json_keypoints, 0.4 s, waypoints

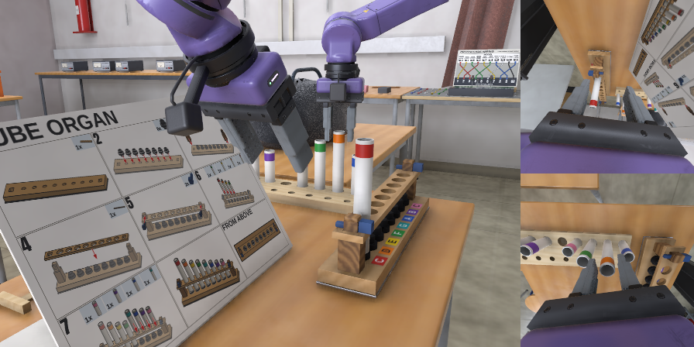R 506 -288 147, 0 0 -100, -96 -28 0, 38. L 380 180 216, -7 -57 -82, 99 -11 0, 62. Base. Camera 117 603 330, 54 -80 -27, -83 -55 -2
{"right": {"points": [505.3, -287.7, 267.2, 533.6, -279.9, 147.3, 478.2, -295.7, 147.0]}, "left": {"points": [388.3, 248.4, 314.4, 420.7, 175.5, 215.9, 339.6, 184.6, 216.3]}, "base": [0.0, 0.0, 0.000]}

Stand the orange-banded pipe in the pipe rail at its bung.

{"right": {"points": [505.2, -288.0, 264.9, 515.5, -285.4, 145.0, 496.2, -290.9, 144.9]}, "left": {"points": [388.3, 248.5, 314.4, 420.7, 175.5, 215.9, 339.6, 184.7, 216.3]}}
